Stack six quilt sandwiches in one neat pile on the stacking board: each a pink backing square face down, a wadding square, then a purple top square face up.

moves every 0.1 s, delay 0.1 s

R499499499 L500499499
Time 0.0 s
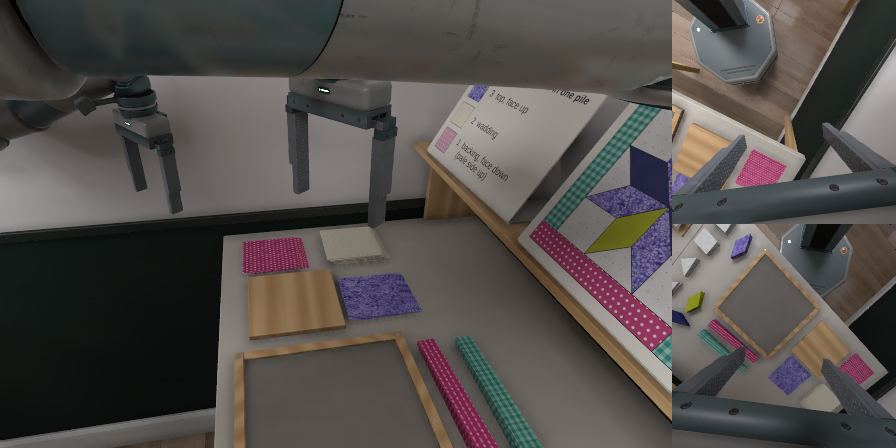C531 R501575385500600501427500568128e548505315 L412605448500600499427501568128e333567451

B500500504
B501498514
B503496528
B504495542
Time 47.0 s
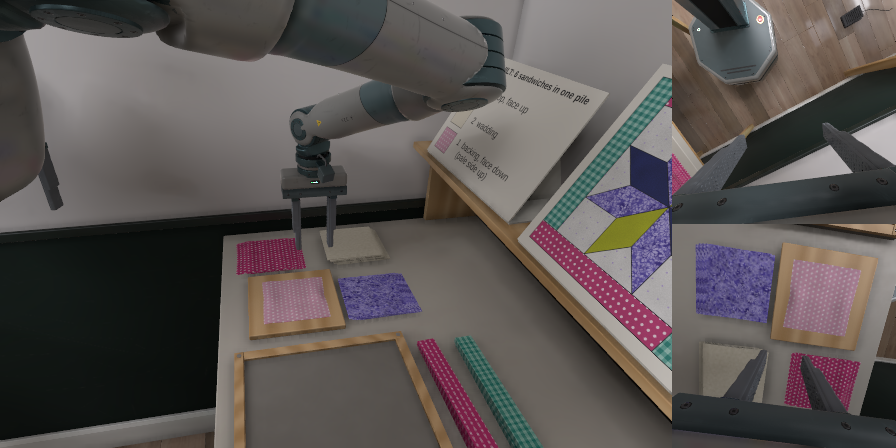C531 R495636456499600500401499483057e540528396 L350605442500600499401501516128e282567401

R537503529e493494510
R521502516e494488512
R508500506501500500500e495482513
Re495480514
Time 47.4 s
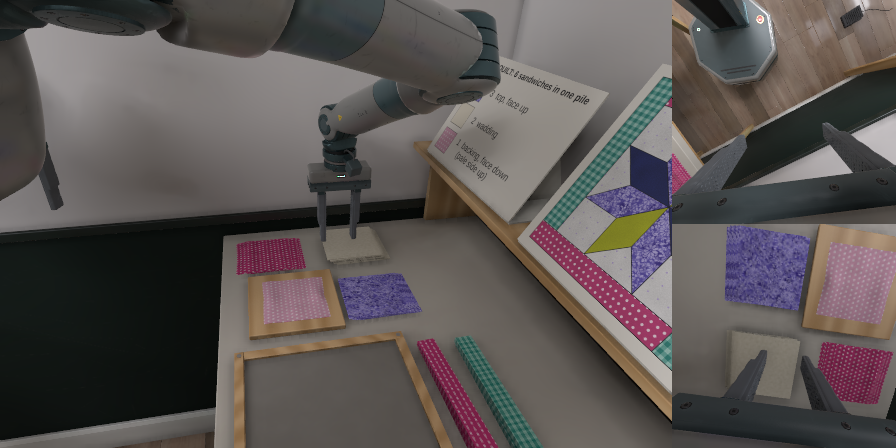C531 R504637463499600500401499483057e538525399 L350605442500600499401500516128e282567401

Re494480514
R506499503500500500497
R518501513500500500507
R530505522
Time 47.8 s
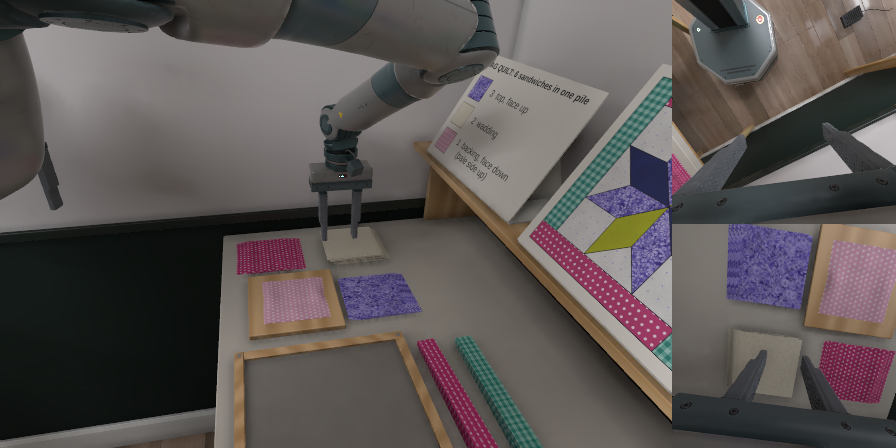C531 R505637465499600501401499483054e537520402 L349605442500600499401501516128e282567401

R536509527
R534513526
R526519520501500499500
R517522512501501498500e483529504
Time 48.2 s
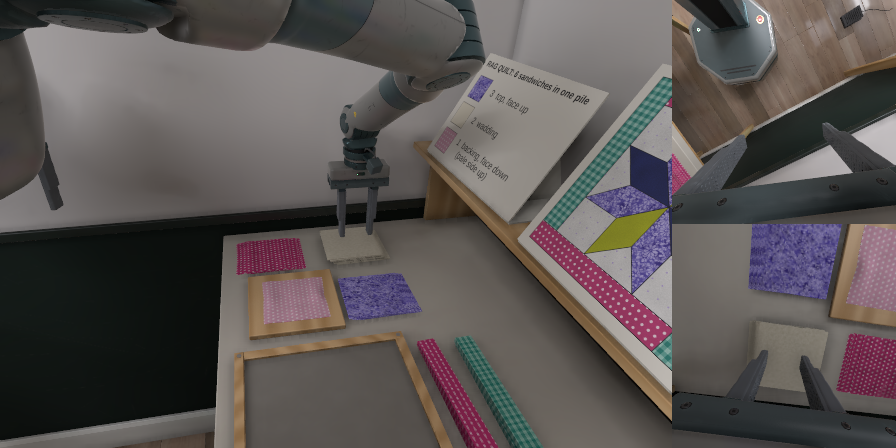C531 R516641473499600500401499483054e533525404 L350605442500600499401500516128e282567401

R509517506
hold
hold
hold
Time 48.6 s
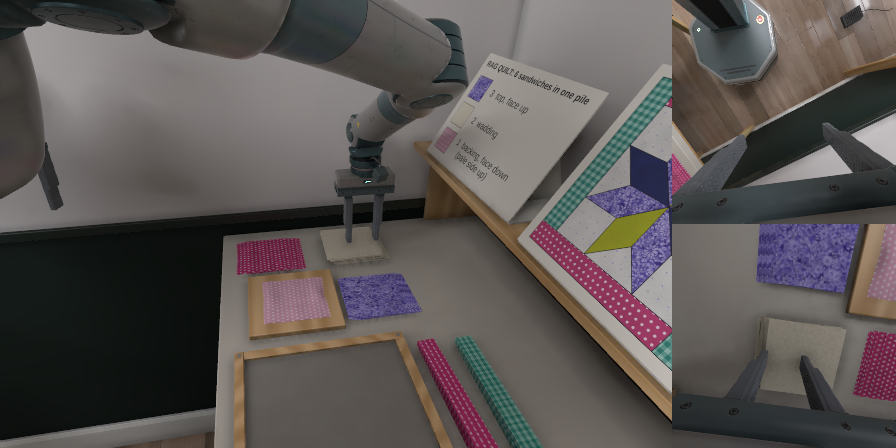C531 R518645475500600501401500484054e531530404 L350604442500600499401501516128e282567401

hold
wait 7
Re497498504
hold
R499499498
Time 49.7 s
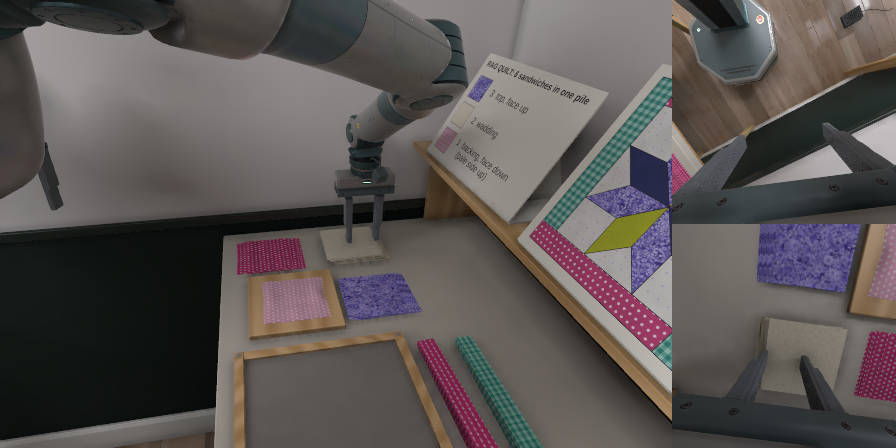C531 R518646475500600501401500484054e531530405 L350605442500600499401501516128e282567401

hold
hold
hold
R500500499
hold
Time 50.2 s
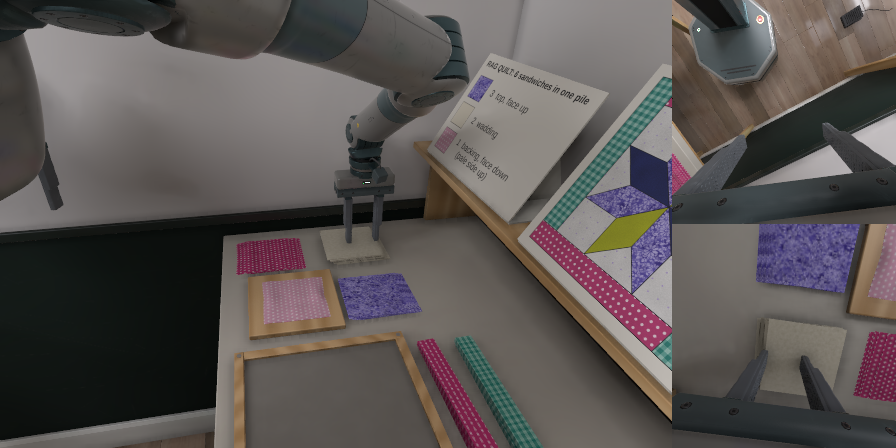C531 R518645475500600501401500484054e531530405 L350604442500600499401501516128e282567401

hold
hold
R500499499e497506499
hold
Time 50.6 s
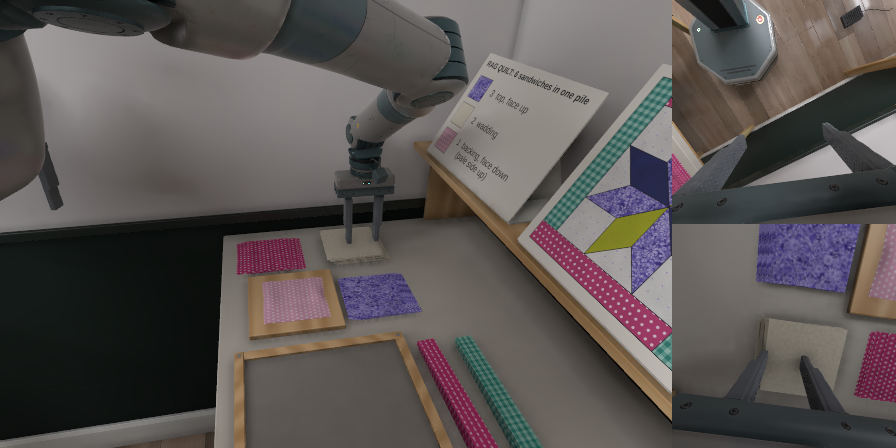C531 R518646475500600501401500484054e530530405 L350605442500600499401501516128e282567401

hold
R501499499
hold
hold
hold
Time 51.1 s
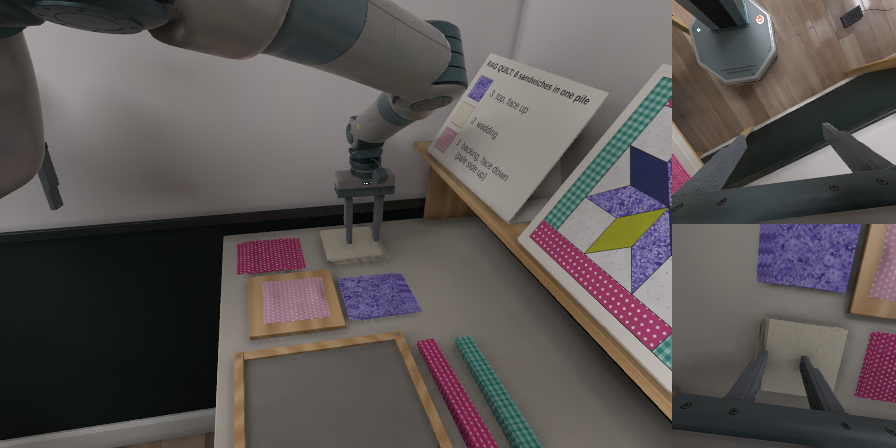C531 R518646475500600501401500484054e530531404 L350605442500600499401501516128e282567401

R499499499500500500492
hold
R499499499500500500492
hold
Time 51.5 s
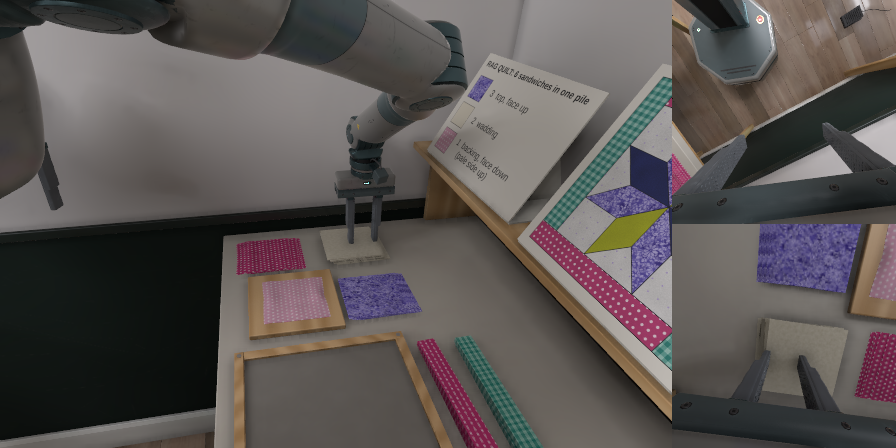C531 R518646475500600501401500484038e530531404 L350605442500600499401501516128e282567401

R500499499500500500492
hold
R500499499500500500494
hold
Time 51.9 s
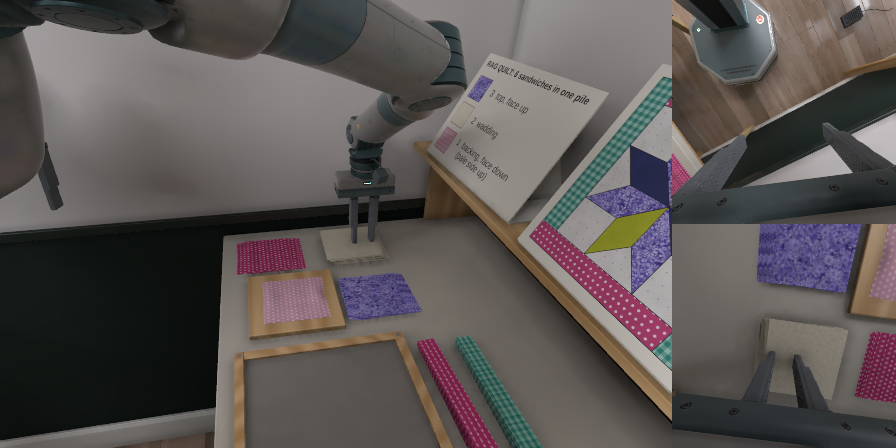C531 R518646475500600501401500484024e530531404 L350605442500600499401501516128e282567401

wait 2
R499498498501504500500
R499497497501509500505
R498497497500513500500
R497496496500515500504
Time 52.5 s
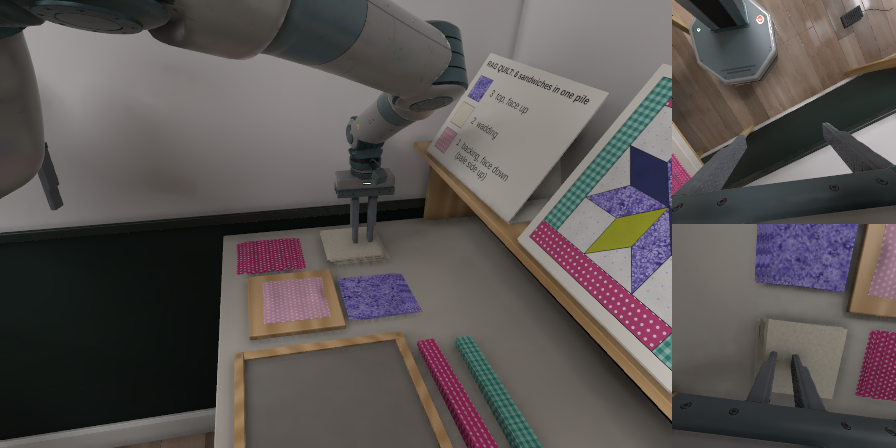C531 R518646474500600501401500489029e531531404 L350605442500600499401501516128e282567401

R497496496500517501500
R497496496500518501503
R498496495500519500500
R497496495500520500503e501496501
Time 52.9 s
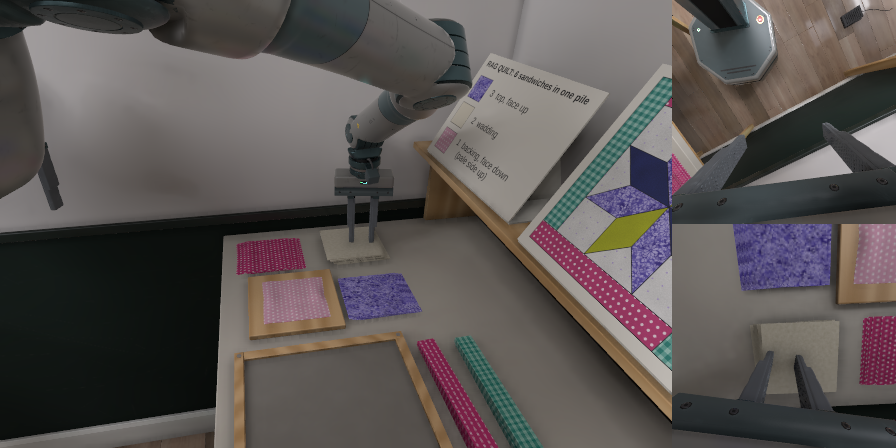C531 R517645473500600501400500508035e532530403 L350605442500600499401501516128e282567401

R497496495500521500500
R497496495500523500503
R497497495500524500500
R497498494501524500500
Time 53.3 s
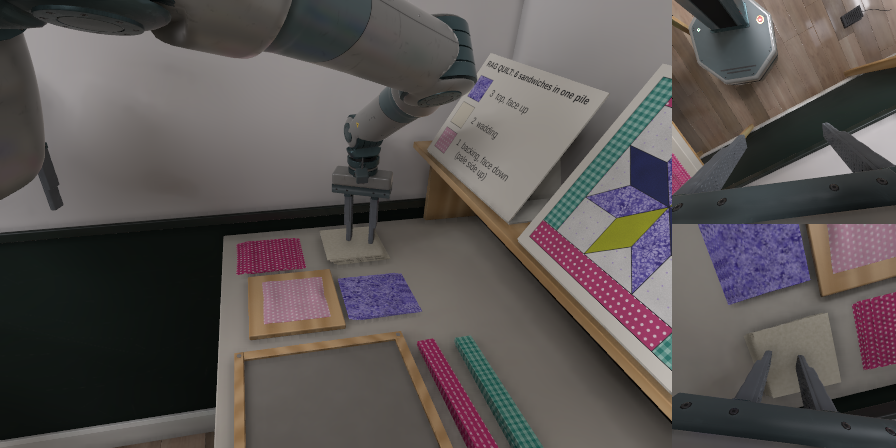C531 R516644472500600501405500531041e533528403 L350605442500600499401501516128e282567401

R497499494501524500500
R496499494501525501505
R495499494500525501500
R496499495500525501500
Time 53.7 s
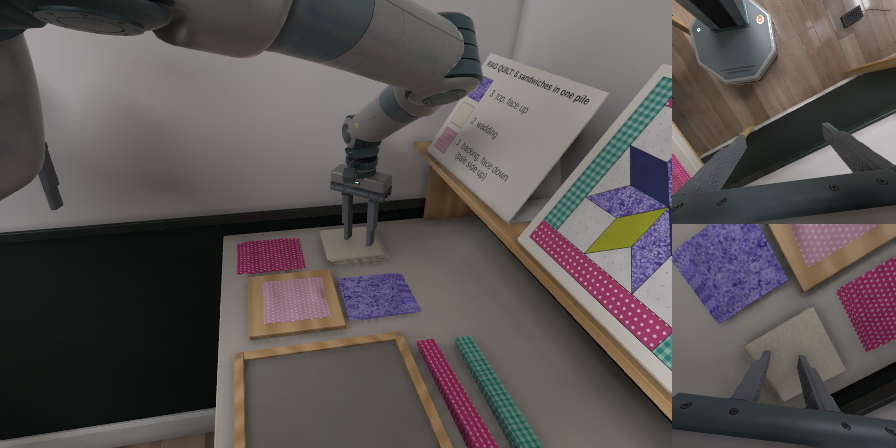C531 R515644471500600502416499555046e534528402 L350604442500600499401501516128e282567401

R496499494500525500500
R496499494500524500504
R496500494500524500500
R496500495500524500500
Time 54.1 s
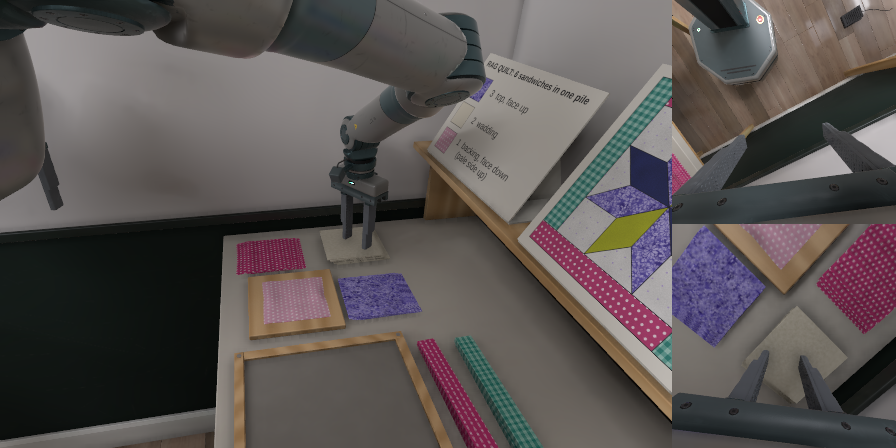C531 R514644469501600501434499575050e535528401 L350605442500600499401501516128e282567401

R496501495500523500500
R496501495500522500500
R497501495500521500500
R497501496500520500503
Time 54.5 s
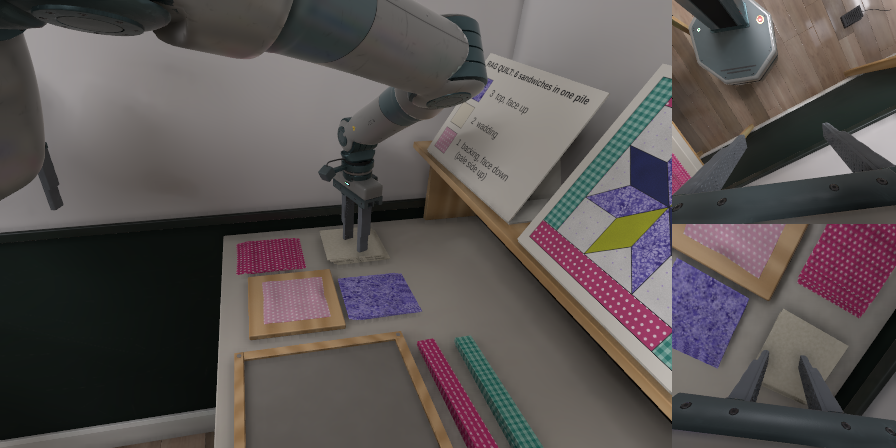C531 R513645468501600501455499589050e535529400 L350605442500600499401501516128e282567401

R497501496500519500500
R497501496500517501500e498500502
R497501496500516501500
R498501496500514500500
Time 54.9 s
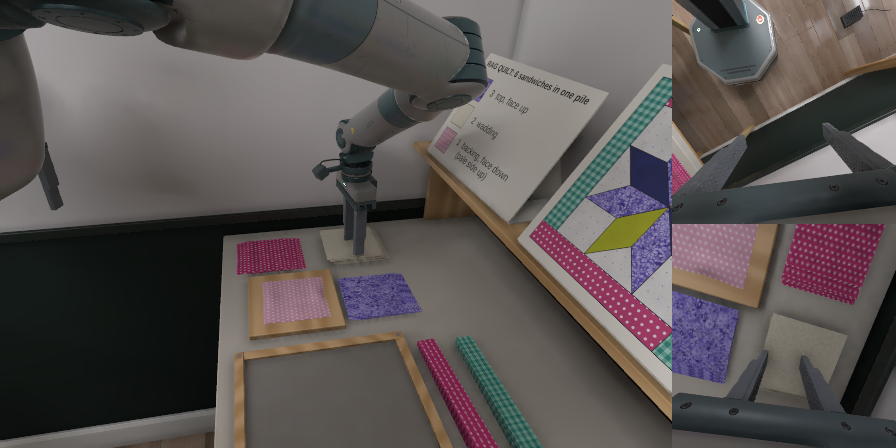C531 R512645467501600501474499597053e536529400 L350604442500600499401501516128e282567401

R498500497500510500500
hold
hold
R500499499
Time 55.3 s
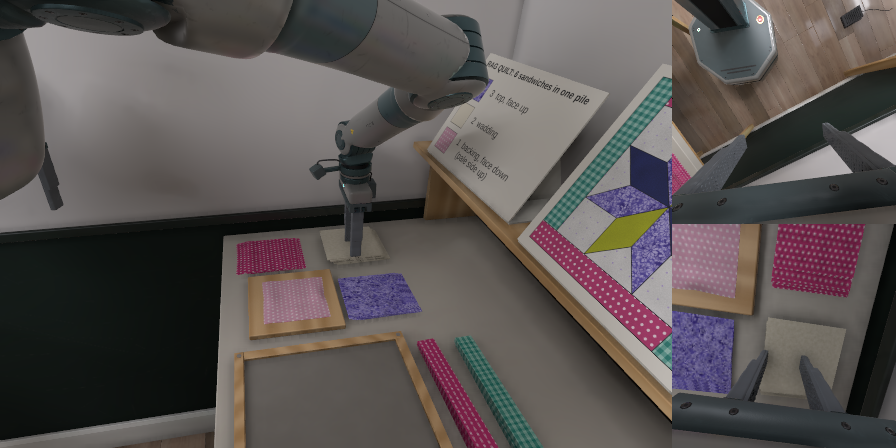C531 R511646466501600501485499599053e536529400 L350605442500600499401501516128e282567401

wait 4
R500500499
hold
hold
hold
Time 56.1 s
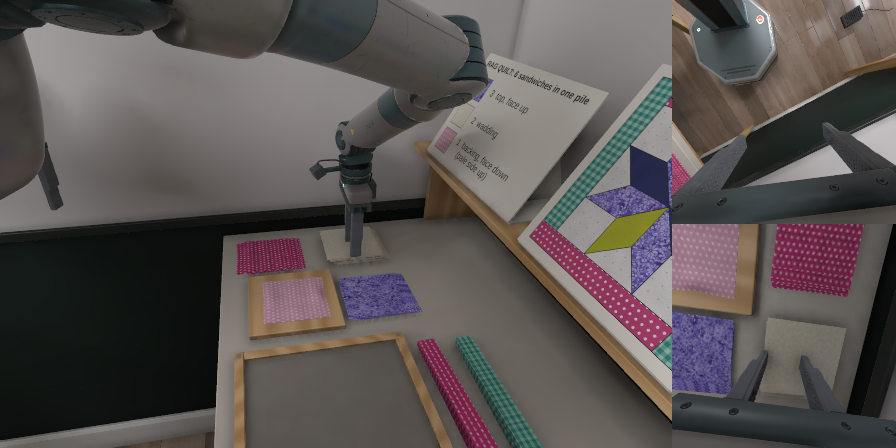C531 R512646466500600501485499599053e535529400 L350605442500600499401501516128e282567401

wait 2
R500500499
hold
R499500499
R499500499
hold
R500500499
R500499499
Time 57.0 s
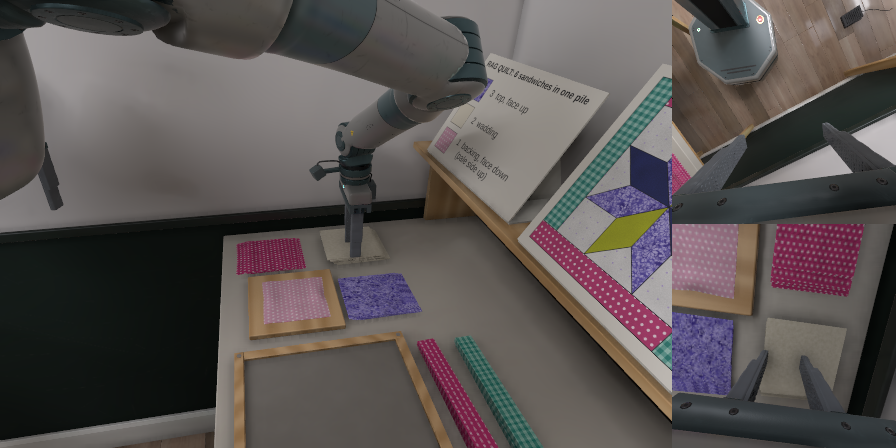C531 R512646466501600501485499599053e535529400 L350605442500600499401501516128e282567401

hold
hold
hold
hold
hold
R500499499500500500493
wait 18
R499500499
hold
hold
R500499499
hold
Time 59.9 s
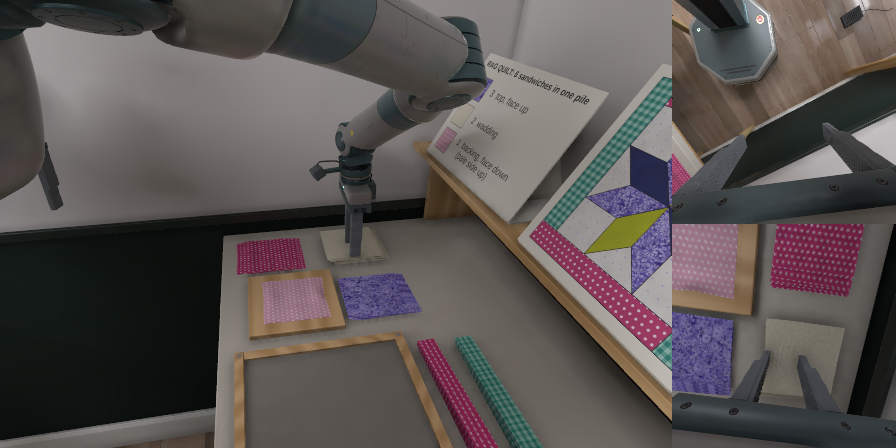C531 R512647466500600501485499599046e535529400 L350605442500600499401501516128e282567401

hold
hold
R500500499
hold
R500499499
hold
hold
hold
R500500499
hold
hold
hold
hold
R500499499
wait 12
R499499499501500500490
R499499499501500500490
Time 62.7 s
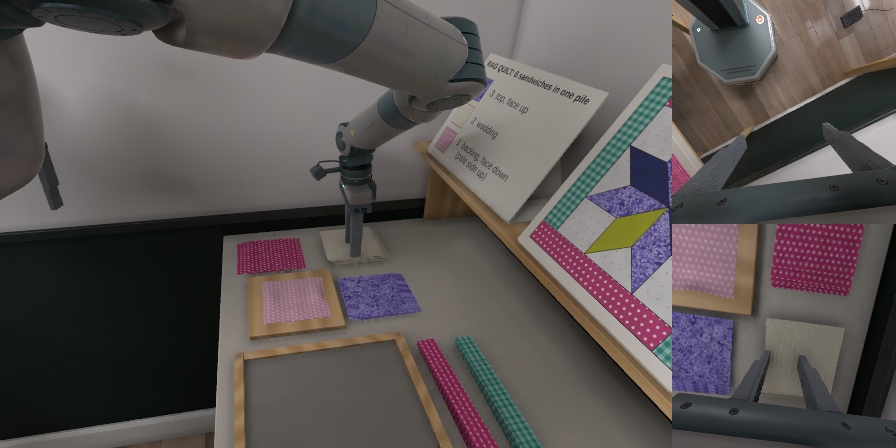C531 R512647466500600501485499599037e535529400 L350605442500600499401501516128e282567401

hold
R500500499500500500500
R500500499500500500494
R500499499
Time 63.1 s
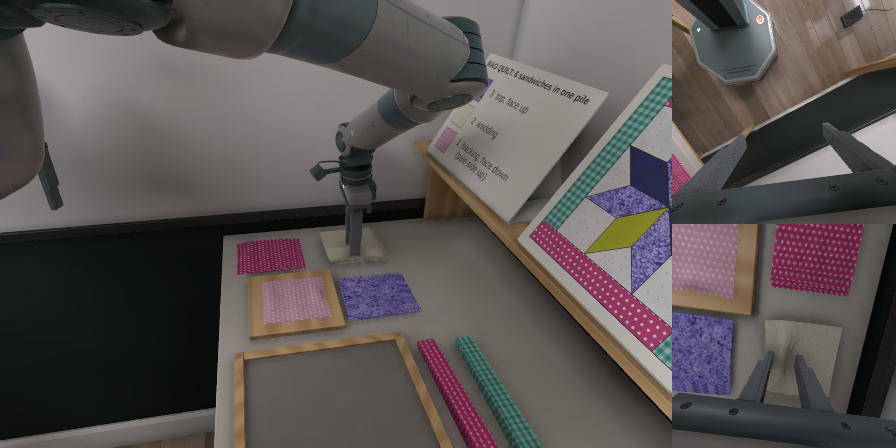C531 R512647466500600501485499599031e535529400 L350605442500600499401501516128e282567401

R499499499500500500497
hold
R500499499500500500496
hold
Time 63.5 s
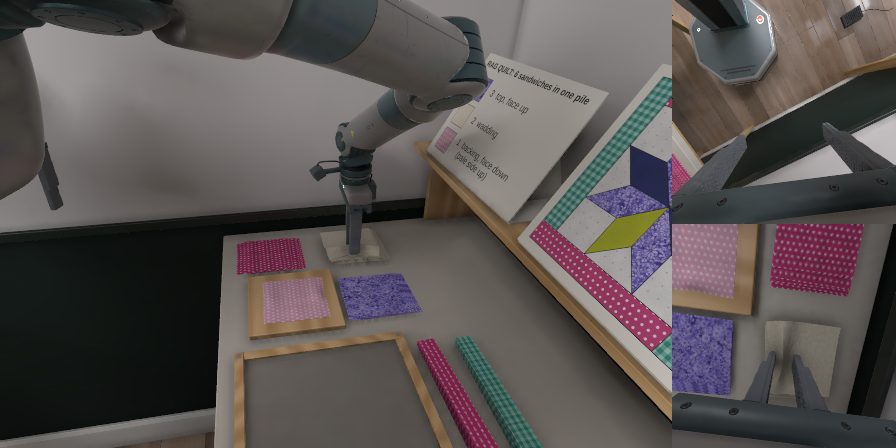C531 R512646466500600501485499599024e535529400 L350605442500600499401501516128e282567401

hold
hold
R500500499500500500490
R500500499500500500490
R499500499500500500497
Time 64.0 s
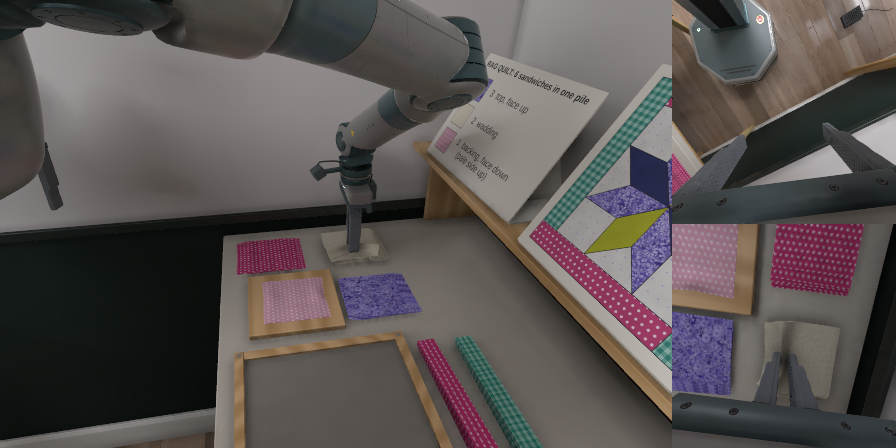C531 R512647466500600501485499599014e535529400 L350605442500600499401501516128e282567401

hold
R499499499500500500494
R500499499500500500494
R500499499
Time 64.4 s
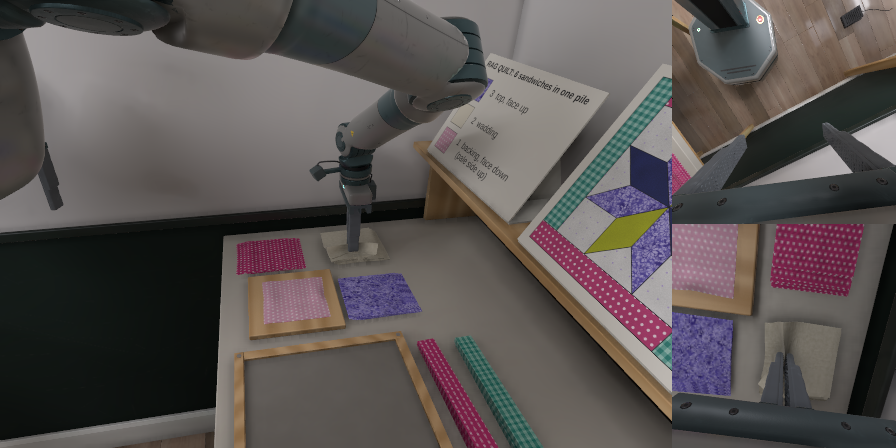C531 R512646466500600501485499599004e535529400 L350605442500600499401501516128e282567401

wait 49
R500491500
R500482501
R500471502499500499500
R499464503
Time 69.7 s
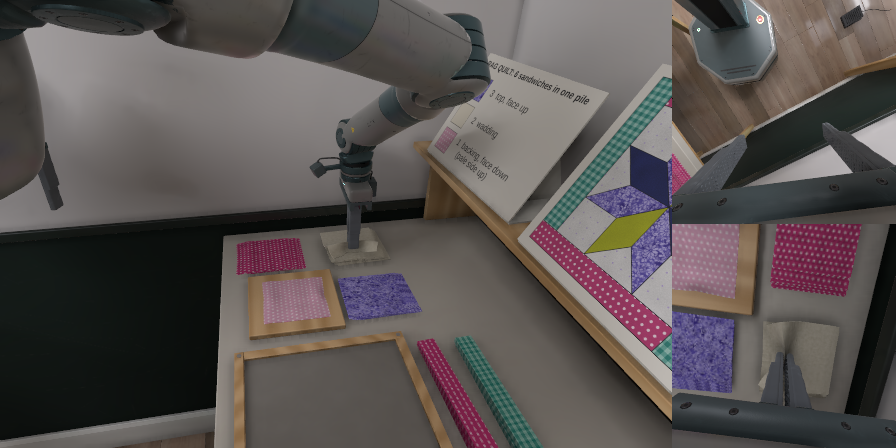C531 R512643467501600501485499599004e537527400 L350605442500600499401501516128e282567401

R499460505
R499459507
R498460508
R497461510
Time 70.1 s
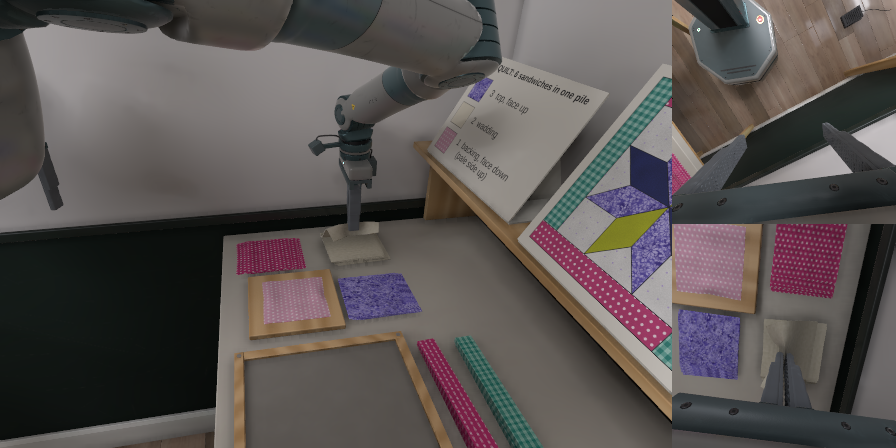C531 R511630469501600500485500599004e539520400 L350605442500600499401501516128e282567401

R497465509
R497470509
R498479506
hold
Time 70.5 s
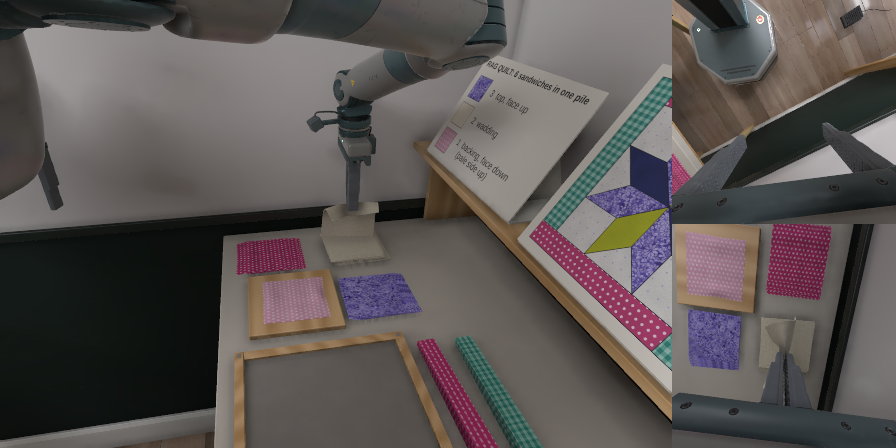C531 R511621472501600500485500599004e540516401 L350605442500600499401501516128e282567401

hold
hold
hold
hold
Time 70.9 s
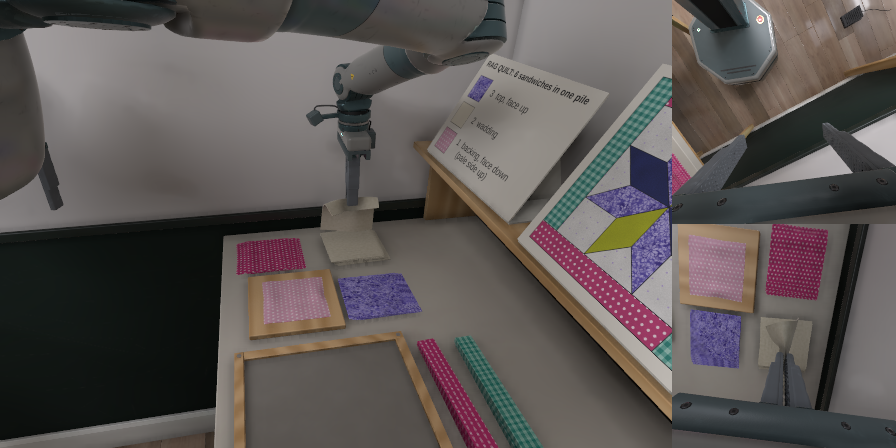C531 R511620472501600500485500599004e539515401 L350605442500600499401501516128e282567401

hold
hold
hold
hold
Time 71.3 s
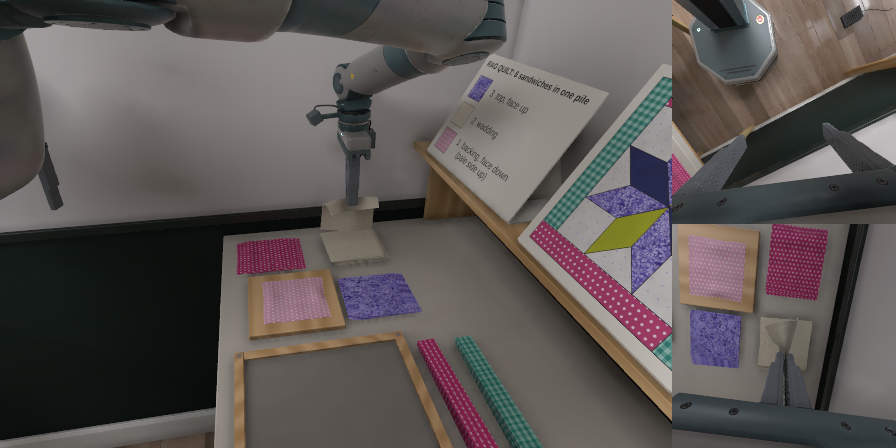C531 R511620473501600500485500599004e539515401 L350605442500600499401501516128e282567401

hold
hold
hold
R495498491
R490497483
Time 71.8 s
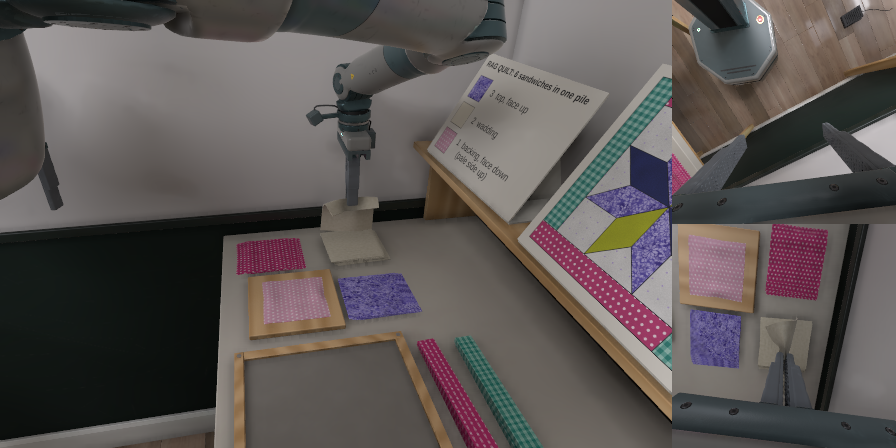C531 R510620472501600500485500599004e540515401 L350605442500600499401501516128e282567401

R484495474
R480495469
R476495466e510493490
R473495464
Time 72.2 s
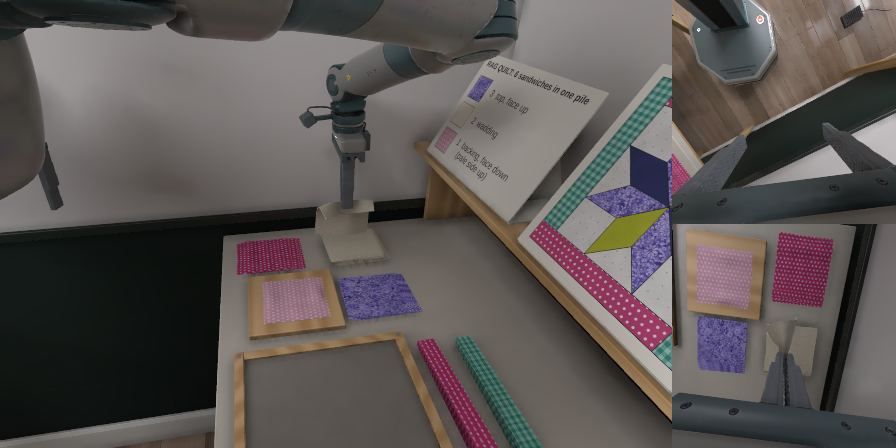C531 R506619465501600500485500599004e543514397 L350604442500600499401501516128e282567401

R470496463
R466497461
R462499461
R457501462
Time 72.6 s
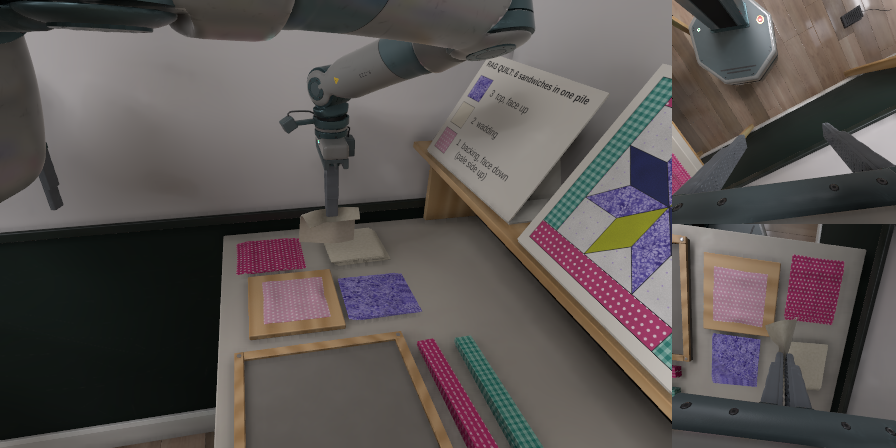C531 R496618454502600501485500599004e545513395 L350605442500600499401501516128e282567401

R455504463
R456507465
R465509469
R475511474
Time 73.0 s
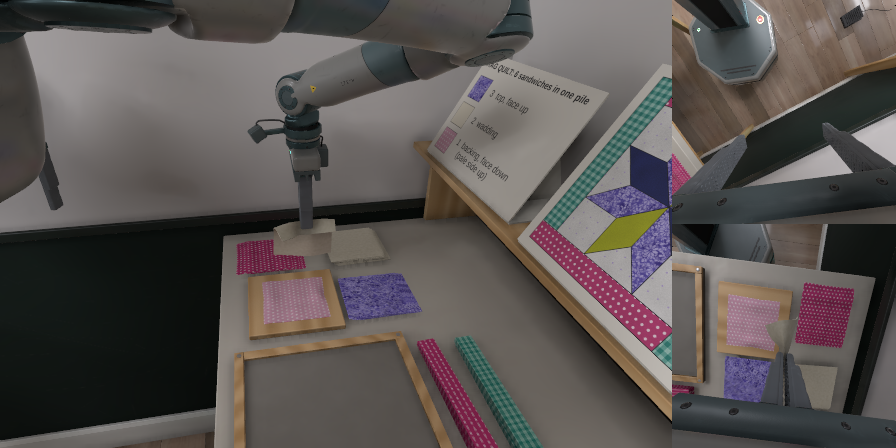C531 R483619442502600500485500599004e544516396 L350605442500600499401501516128e282567401

R487516480
R494522484e497512499
R499525487
R501526487500500501500
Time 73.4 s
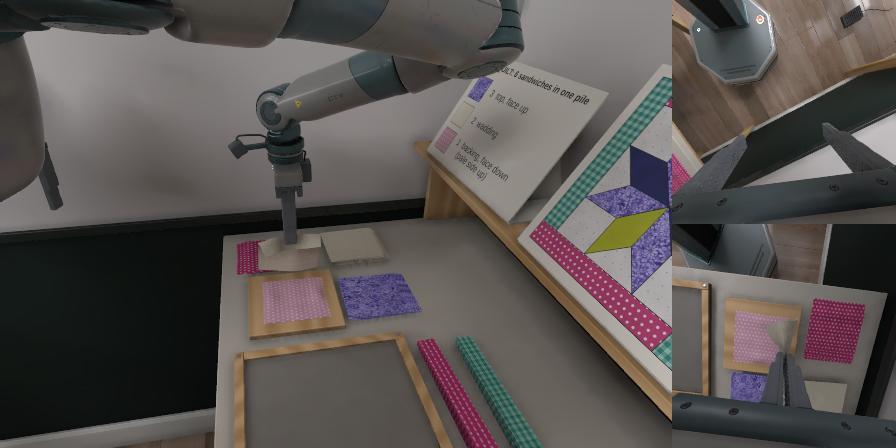C531 R478625436501600500485500599004e543519396 L350604442500600499401501516128e282567401

R503527484
R504528480
R505528476
R504527473
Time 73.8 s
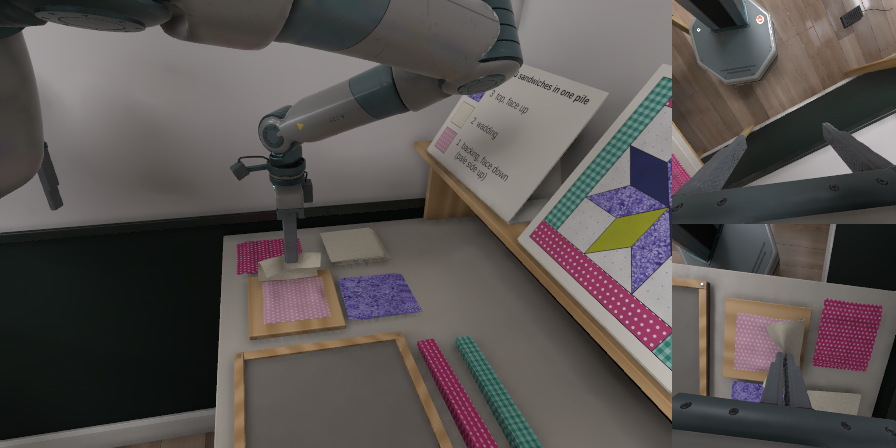C531 R479633432501600500485500599004e543525393 L349605442500600499401501516128e282567401

R503525472
R503522472
R503517476
R503514480e502507494
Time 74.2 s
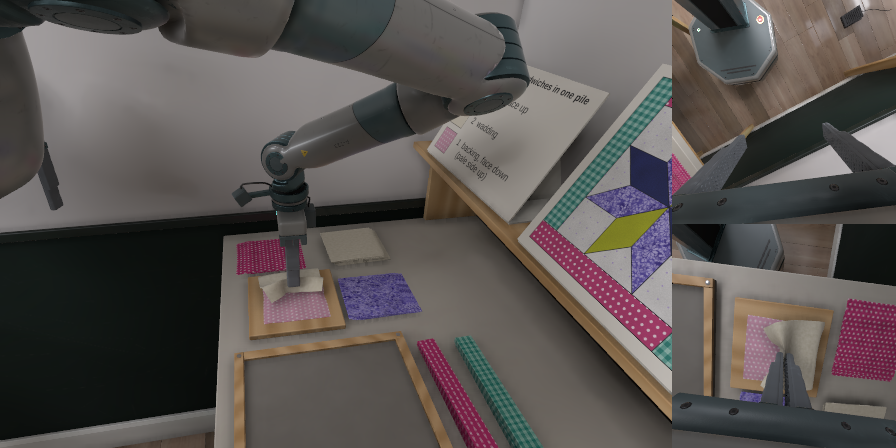C531 R481641423501600500485500599004e545529389 L350605442500600499401501516128e282567401

R502511486
R501508491
R501505495
hold
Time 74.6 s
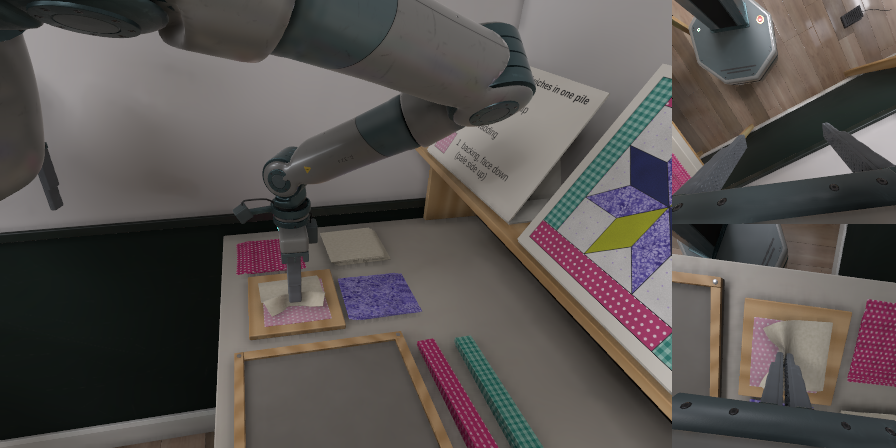C531 R481645419501600500485500599004e545530388 L350605442500600499401501516128e282567401

hold
hold
hold
R499491501
R499483504
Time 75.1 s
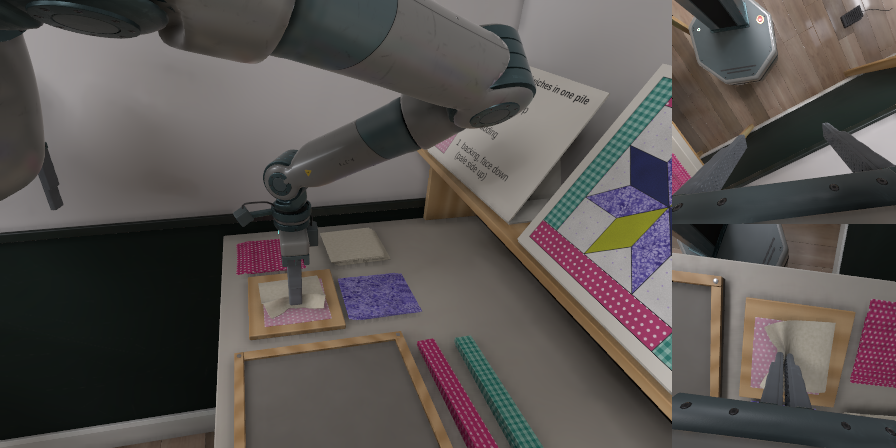C531 R482646419501600500485500599004e545530387 L350604442500600499401501516128e282567401

R498475509
R498473512
R499473515500501500500
R499476514500502500500
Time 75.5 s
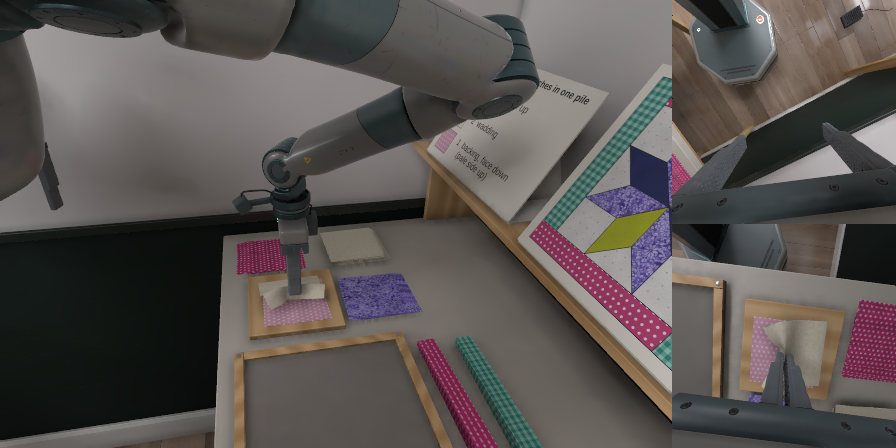C531 R481639422501600500485500599004e546526389 L350605442500600499401501516128e282567401

R501483508500503499500
R503491500500504499500
R503502491
R503510487500502500500
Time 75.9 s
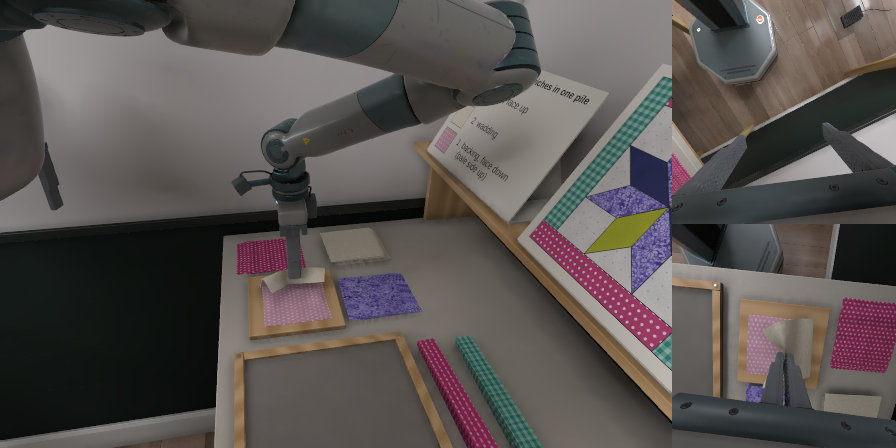C531 R481634424501600500488500599004e547524389 L350605442500600499401501516128e282567401

R502517484
R501521485
R501522487
R502521489e497510498
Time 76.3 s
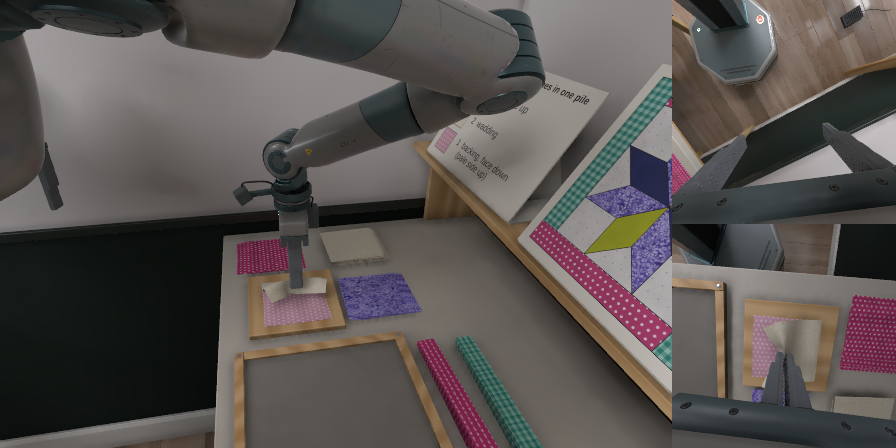C531 R482639420501600500489500599004e547528386 L350604442500600499401501516128e282567401

R502518492
R501515494
R500510497
hold
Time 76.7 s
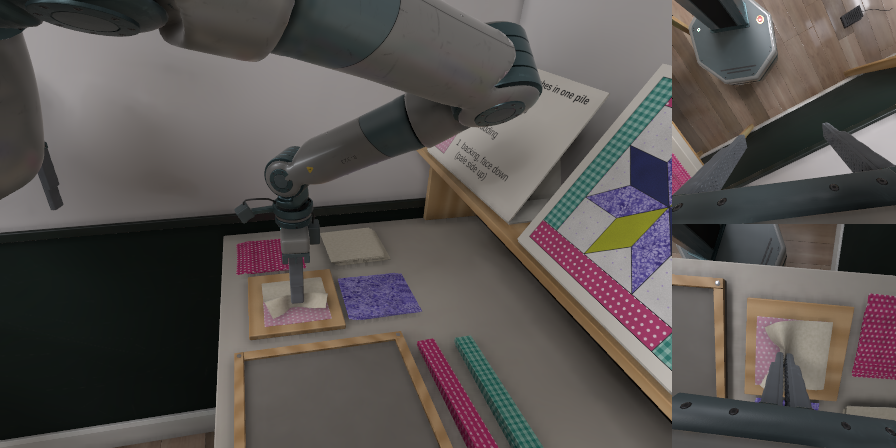C531 R483645418501600500489500599004e546531386 L350605442500600499401501516128e282567401

hold
R500500499
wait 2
R500500499
R500501499500500500510
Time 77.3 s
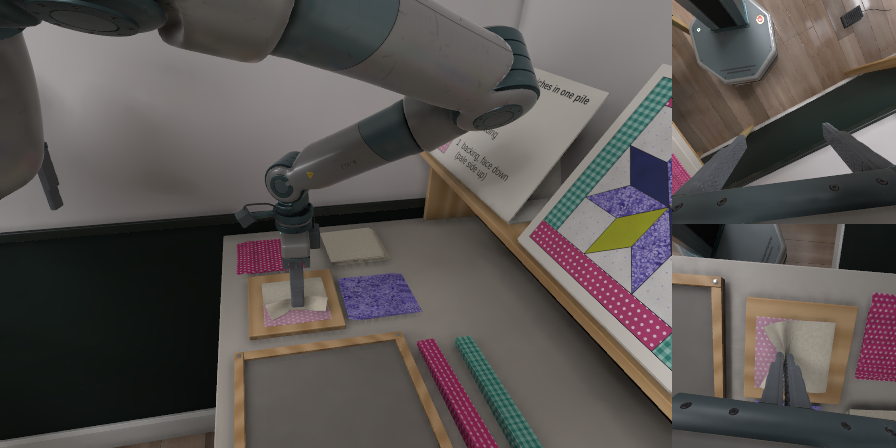C531 R483646418501600500489500599004e546531386 L350605442500600499401501516128e282567401

R500501497
R500501495500500500514
R501500492
R501499490500500500514
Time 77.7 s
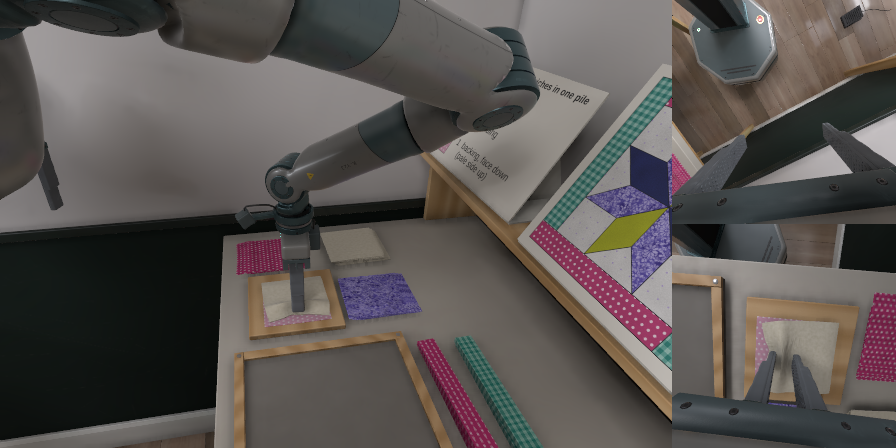C531 R483647417501600500489500599028e546531385 L350605442500600499401501516128e282567401

R501499488
R501499488500500500512
R501499488
R501496489
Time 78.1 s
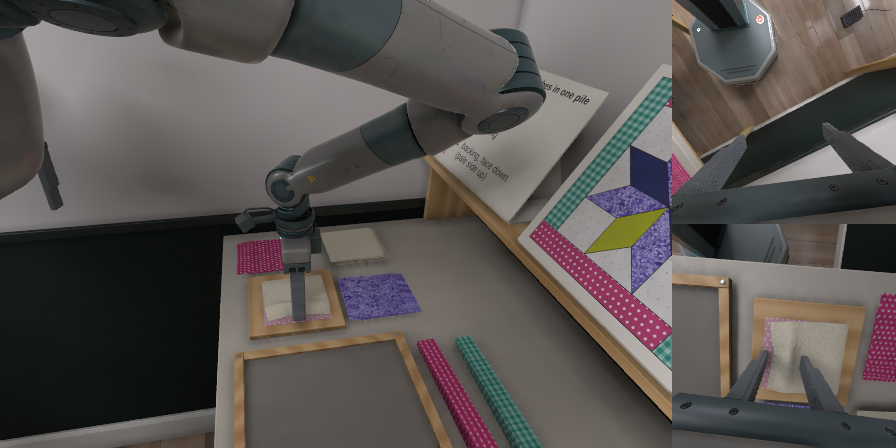C531 R483646414501600500489500599054e547532383 L350605442500600499401501516128e282567401

R500487492
R500479496
R499479498
hold
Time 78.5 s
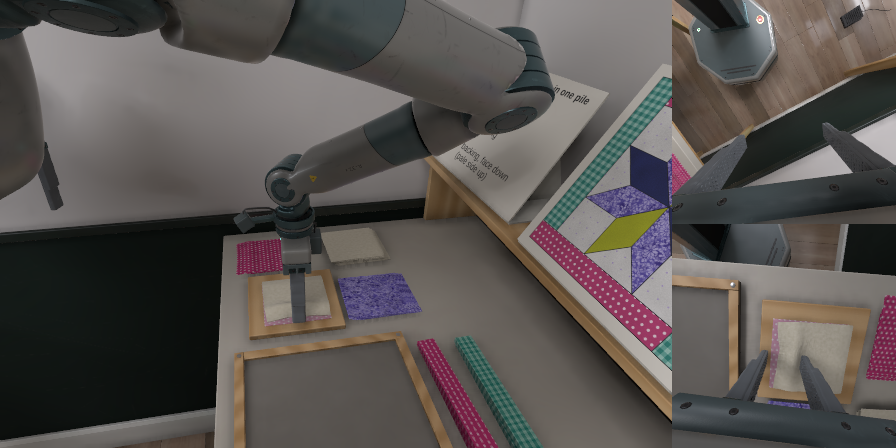C531 R483643412501600500489500599054e549529382 L350605442500600499401501516128e282567401

R499494499
hold
hold
hold
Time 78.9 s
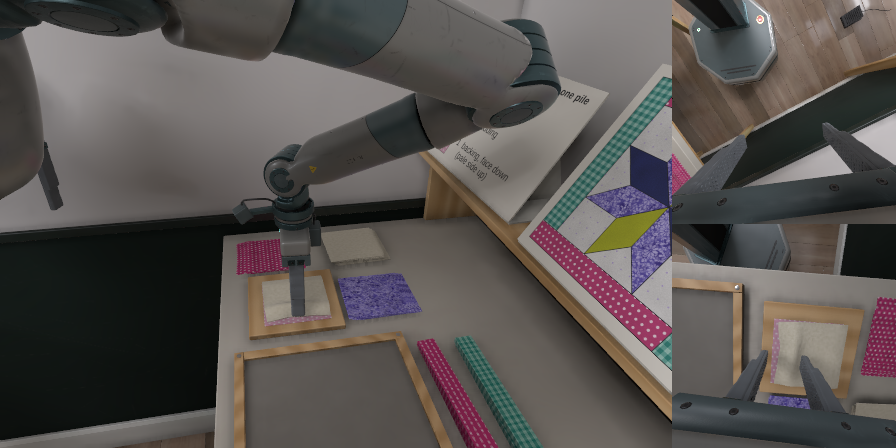C531 R483641411501600500489500599054e550529382 L350605442500600499401501516128e282567401

R500502502500499500493
R499506505500498500483
R498509508500497500500
R497511510500496500493
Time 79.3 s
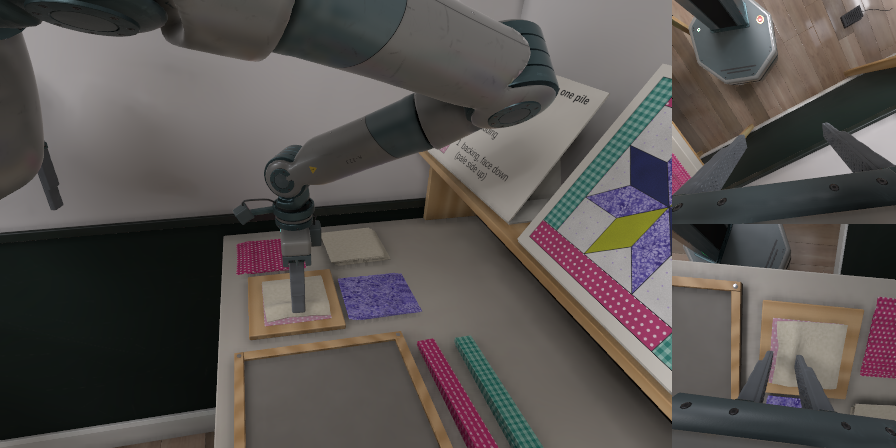C531 R483642413501600500488500599037e549529383 L350604442500600499401501516128e282567401

R497511510501496500500e491504512
R497511509501497500500
R498507506
hold
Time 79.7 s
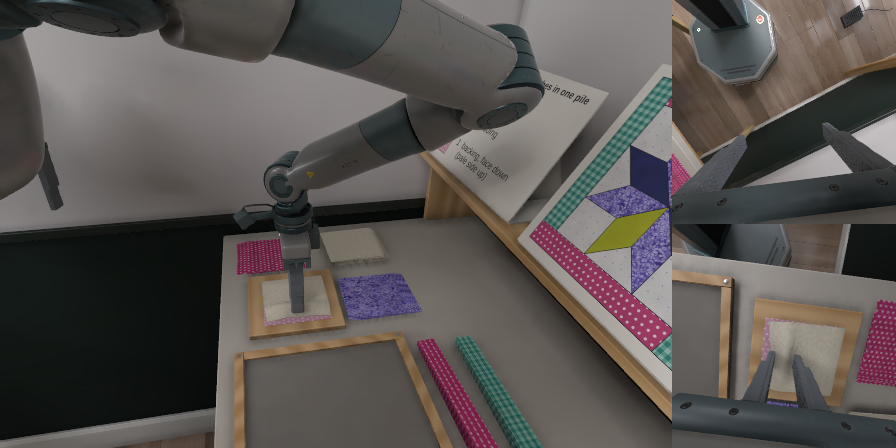C531 R482646416501600500484500599030e546531386 L350605442500600499401501516128e282567401

R499501501500499500500
hold
hold
hold
